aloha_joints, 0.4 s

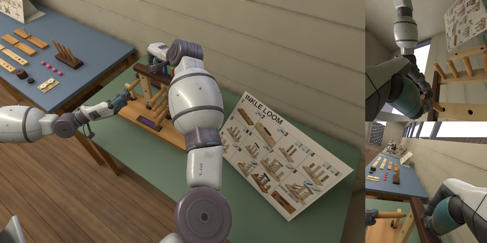R joints 132 -7 -77 51 116 -54 -21, 800 413 1083, -11 34 -94, 24 92 31, 0, tips 17 60 149, 26 67 156, 9 56 79. L joints 122 101 -103 133 109 34 -96, 661 444 1017, 95 30 -1, -27 82 -50, 6, tips 22 -44 153, 33 -68 154, 9 -73 155. Torso joints 282. Base. Camera 479 -179 1637, 36 46 -81, 77 -64 -3
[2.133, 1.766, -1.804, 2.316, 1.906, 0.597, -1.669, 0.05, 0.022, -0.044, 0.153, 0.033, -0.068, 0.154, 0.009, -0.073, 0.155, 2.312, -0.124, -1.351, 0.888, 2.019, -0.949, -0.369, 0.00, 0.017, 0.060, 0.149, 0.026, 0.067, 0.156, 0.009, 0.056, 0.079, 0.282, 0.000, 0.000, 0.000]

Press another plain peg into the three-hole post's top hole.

[2.129, 1.741, -1.806, 2.287, 1.882, 0.600, -1.642, 0.00, 0.021, -0.060, 0.148, 0.033, -0.063, 0.152, 0.008, -0.062, 0.150, 2.294, -0.141, -1.360, 0.863, 2.014, -0.947, -0.388, 0.00, 0.024, 0.078, 0.141, 0.030, 0.036, 0.142, 0.009, 0.056, 0.079, 0.281, 0.000, 0.000, 0.000]
